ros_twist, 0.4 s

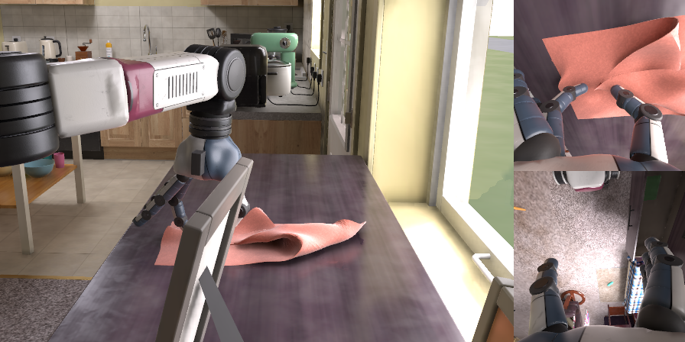R 454 73 1229, 0 0 -100, 0 100 0, 126, tips 0 -75 145, 23 74 147, 0 74 147, -23 74 147. L -143 722 1071, -2 -6 -100, 21 98 -6, 34, tips 0 26 145, 23 -102 129, 0 -25 146, -23 -98 133. Camera 606 828 1382, -96 -4 -28, -4 100 1

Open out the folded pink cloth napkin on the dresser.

right_twist: {linear: {x: 0.000, y: 0.000, z: 0.000}, angular: {x: 0.00, y: 0.00, z: 0.00}}
right_gripper: {position: 0.126}
right_thumb: {thumb_x: 0.000, thumb_y: 0.000, thumb_z: 0.000}
right_index: {index_x: 0.000, index_y: 0.000, index_z: 0.000}
right_middle: {middle_x: 0.000, middle_y: 0.000, middle_z: 0.000}
right_ring: {ring_x: 0.000, ring_y: 0.000, ring_z: 0.000}
left_twist: {linear: {x: 0.000, y: 0.000, z: 0.000}, angular: {x: 0.00, y: 0.00, z: 0.00}}
left_gripper: {position: 0.024}
left_thumb: {thumb_x: 0.000, thumb_y: -0.013, thumb_z: 0.000}
left_index: {index_x: 0.000, index_y: 0.000, index_z: 0.000}
left_middle: {middle_x: 0.000, middle_y: 0.010, middle_z: 0.000}
left_ring: {ring_x: 0.000, ring_y: 0.000, ring_z: 0.000}
